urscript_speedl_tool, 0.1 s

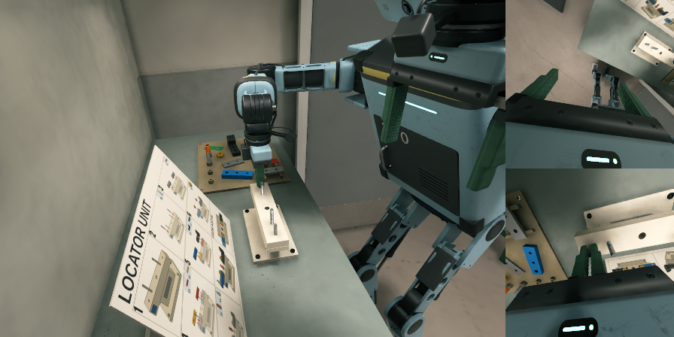R -5 448 685, -1 100 1, 17 1 -99, 7. L 194 168 300, 0 100 0, -36 0 93, 110. Base. Camera 1407, -3 51 86, 100 5 0

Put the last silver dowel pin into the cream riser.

speedl(in_tool([-0.004, -0.001, 0.014, 0.00, 0.00, 0.00]), a=5) # right
rq_move(255) # right
speedl(in_tool([0.000, 0.000, 0.000, 0.00, 0.00, 0.00]), a=5) # left
rq_move(0) # left
set_base([0.000, 0.000, 0.00])
